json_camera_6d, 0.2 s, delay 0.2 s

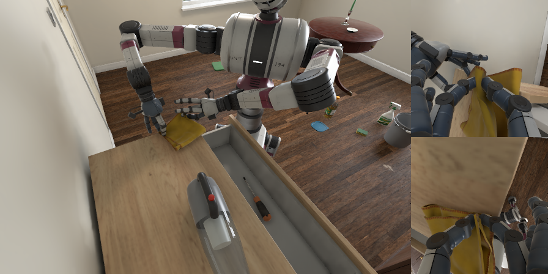R -185 -23 882, 26 85 46, -61 -22 76, 0, tips 0 -12 146, 23 77 145, 0 6 148, -23 84 143. L -86 -95 908, -94 25 24, 32 38 87, 0, tips 0 10 146, 23 -78 145, 0 -7 148, -23 -77 145. Camera 826, 0 -69 -73
{"right": {"position": [-0.185, -0.023, 0.882], "rotation": [-0.745, 0.482, -0.460, -0.613, -0.225, 0.757], "gripper": 0.000, "thumb": [0.000, -0.012, 0.146], "index": [0.023, 0.077, 0.145], "middle": [0.000, 0.006, 0.148], "ring": [-0.023, 0.084, 0.143]}, "left": {"position": [-0.086, -0.095, 0.908], "rotation": [-0.121, -0.891, 0.438, 0.323, 0.382, 0.866], "gripper": 0.000, "thumb": [0.000, 0.010, 0.146], "index": [0.023, -0.078, 0.145], "middle": [0.000, -0.007, 0.148], "ring": [-0.023, -0.077, 0.145]}}

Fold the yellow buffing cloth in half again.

{"right": {"position": [-0.181, -0.026, 0.885], "rotation": [-0.745, 0.482, -0.461, -0.613, -0.225, 0.757], "gripper": 0.000, "thumb": [0.000, 0.005, 0.138], "index": [0.023, 0.077, 0.145], "middle": [0.000, -0.021, 0.134], "ring": [-0.023, 0.089, 0.140]}, "left": {"position": [-0.082, -0.097, 0.912], "rotation": [-0.129, -0.872, 0.473, 0.322, 0.414, 0.851], "gripper": 0.000, "thumb": [0.000, -0.007, 0.138], "index": [0.023, -0.078, 0.145], "middle": [0.000, 0.019, 0.135], "ring": [-0.023, -0.077, 0.145]}}
